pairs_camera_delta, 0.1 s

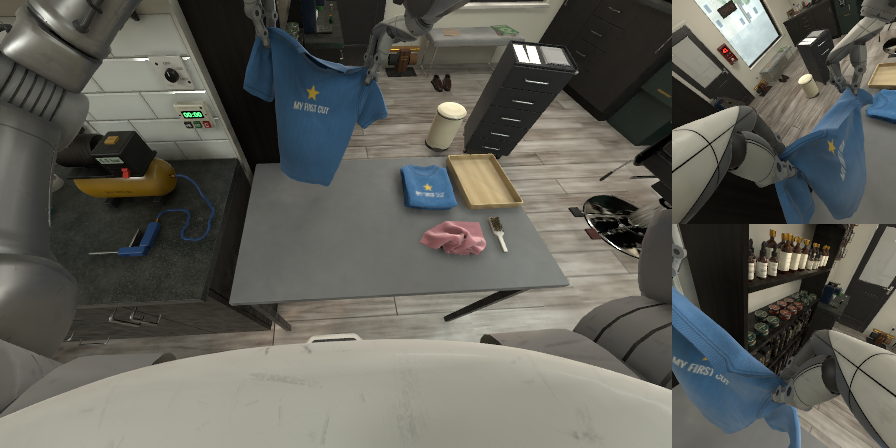R 81 -381 580, -36 59 72, -30 -80 51, 0, tips 17 42 136, 24 56 136, 6 55 137, -12 52 132. L -149 -405 489, 3 55 84, -46 75 -47, 0, tips 17 -44 135, 24 -56 136, 8 -55 136, -11 -52 132. Base. Camera 681, 0 -54 -84

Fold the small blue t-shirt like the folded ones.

R: position x=+1 y=-12 z=-18 rotation rx=+1.9 ry=+6.3 rz=-2.2 thumb thumb_x=+3 thumb_y=+28 thumb_z=-11 index index_x=-2 index_y=-15 index_z=-6 middle middle_x=-1 middle_y=-11 middle_z=-6 ring ring_x=+0 ring_y=+0 ring_z=+0 | L: position x=-7 y=+1 z=+11 rotation rx=+0.0 ry=-3.5 rz=-6.7 thumb thumb_x=+3 thumb_y=-25 thumb_z=-11 index index_x=-2 index_y=+16 index_z=-7 middle middle_x=-2 middle_y=+9 middle_z=-4 ring ring_x=+0 ring_y=-1 ring_z=+0 | base forward=+0 left=+0 turn_left=+0.0
